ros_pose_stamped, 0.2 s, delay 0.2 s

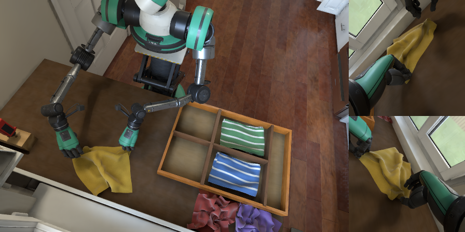R 682 -168 803, 4 4 -100, 71 71 6, 30, tips 15 24 125, 21 69 125, 4 70 125, -12 70 121, -28 72 109. L 578 17 745, 3 0 -100, -98 18 -3, 0, tips 14 -47 124, 22 -51 126, 6 -46 125, -12 -47 122, -27 -49 110. Base. Camera 885 286 1764, -47 -8 -88, -30 95 7
right_pose: {position: {x: 0.6817, y: -0.1677, z: 0.8027}, orientation: {x: 0.382, y: 0.924, z: 0.026, w: 0.013}}
right_gripper: {position: 0.0304}
right_thumb: {thumb_x: 0.0152, thumb_y: 0.0242, thumb_z: 0.1247}
right_index: {index_x: 0.0210, index_y: 0.0694, index_z: 0.1250}
right_middle: {middle_x: 0.0042, middle_y: 0.0698, middle_z: 0.1250}
right_ring: {ring_x: -0.0121, ring_y: 0.0696, ring_z: 0.1213}
right_little: {little_x: -0.0279, little_y: 0.0716, little_z: 0.1093}
left_pose: {position: {x: 0.5776, y: 0.0173, z: 0.7447}, orientation: {x: -0.641, y: 0.767, z: -0.011, w: 0.011}}
left_gripper: {position: 0.0000}
left_thumb: {thumb_x: 0.0143, thumb_y: -0.0466, thumb_z: 0.1237}
left_index: {index_x: 0.0215, index_y: -0.0507, index_z: 0.1258}
left_middle: {middle_x: 0.0060, middle_y: -0.0464, middle_z: 0.1248}
left_ring: {ring_x: -0.0123, ring_y: -0.0473, ring_z: 0.1218}
left_little: {little_x: -0.0271, little_y: -0.0488, little_z: 0.1096}
base: {forward: 0.0000, left: 0.0000, turn_left: 0.000}

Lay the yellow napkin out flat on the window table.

right_pose: {position: {x: 0.6734, y: -0.1734, z: 0.8145}, orientation: {x: 0.424, y: 0.905, z: 0.029, w: 0.017}}
right_thumb: {thumb_x: 0.0151, thumb_y: 0.0243, thumb_z: 0.1247}
right_index: {index_x: 0.0210, index_y: 0.0694, index_z: 0.1248}
right_middle: {middle_x: 0.0042, middle_y: 0.0702, middle_z: 0.1249}
right_little: {little_x: -0.0280, little_y: 0.0717, little_z: 0.1093}
left_pose: {position: {x: 0.5499, y: 0.0377, z: 0.7403}, orientation: {x: -0.641, y: 0.767, z: -0.005, w: 0.009}}
left_thumb: {thumb_x: 0.0192, thumb_y: -0.0746, thumb_z: 0.1088}
left_index: {index_x: 0.0190, index_y: -0.0312, index_z: 0.1165}
left_middle: {middle_x: 0.0051, middle_y: -0.0385, middle_z: 0.1201}
left_ring: {ring_x: -0.0123, ring_y: -0.0480, ring_z: 0.1218}
left_little: {little_x: -0.0270, little_y: -0.0487, little_z: 0.1097}
base: {forward: 0.0000, left: -0.0001, turn_left: 0.000}
